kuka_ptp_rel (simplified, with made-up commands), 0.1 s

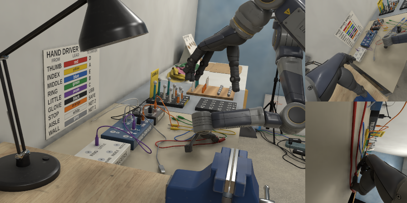R joints -71 35 90 77 -96 -97 38, 301 -275 3, -77 -32 -56, 38 -92 0, 9, tips 17 30 106, 18 64 108, 6 43 74, -10 40 66, -22 39 59. L joints 47 78 -50 99 86 -93 -9, 480 169 338, 5 1 -100, -59 81 -2, 96, tips 15 12 123, 21 -106 124, 4 -106 125, -13 -107 122, -28 -104 102. Torso joints 599. Base. Camera 744 900 500, -15 -95 -28, -99 14 6

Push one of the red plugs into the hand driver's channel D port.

R: GRIP(9.0)
